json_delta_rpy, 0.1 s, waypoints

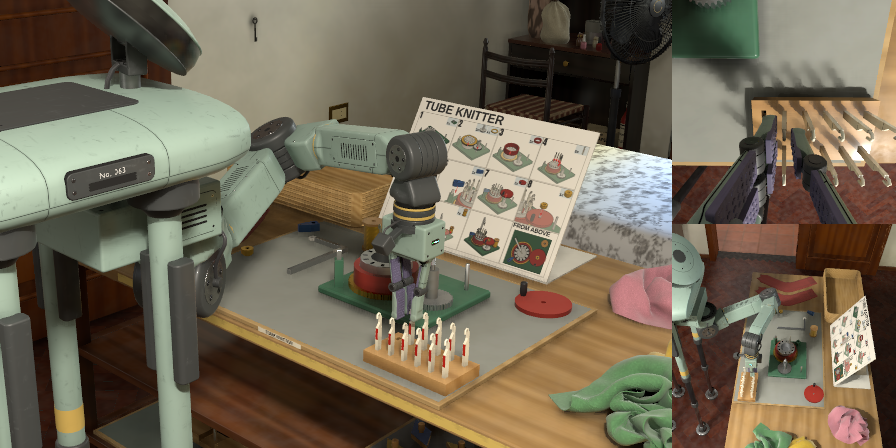R 494 -226 95, 0 0 -100, 1 -100 0, 13. Base. Camera -648 -1124 763, 69 64 -34, 68 -73 1

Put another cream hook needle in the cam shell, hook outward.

{"arm": {"position": {"x": -0.3, "y": 0.3, "z": -19.1}}, "base": {"forward": 0.7, "left": -0.3, "turn_left": 0.0}}
